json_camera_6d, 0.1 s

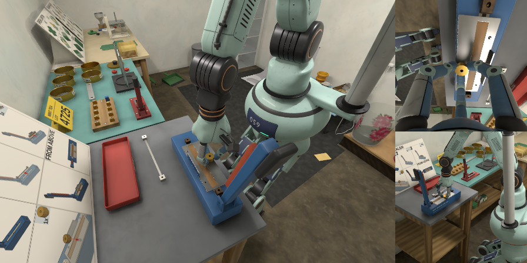R 35 70 547, 1 74 67, -100 0 2, 19, tips 0 -17 146, 15 11 146, -15 8 146. Base. Camera 498, -2 -74 -67
{"arm": {"position": [0.035, 0.070, 0.547], "rotation": [-0.010, 0.671, -0.741, -1.000, 0.004, 0.017], "gripper": 0.019, "thumb": [0.000, -0.017, 0.146], "index": [0.015, 0.011, 0.146], "middle": [-0.015, 0.008, 0.146]}, "base": [0.000, 0.000, 0.000]}

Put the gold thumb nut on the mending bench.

{"arm": {"position": [0.036, 0.069, 0.545], "rotation": [0.445, 0.595, -0.669, -0.895, 0.309, -0.321], "gripper": 0.004, "thumb": [0.000, 0.005, 0.133], "index": [-0.011, -0.009, 0.126], "middle": [0.012, -0.007, 0.128]}, "base": [0.000, 0.000, 0.000]}
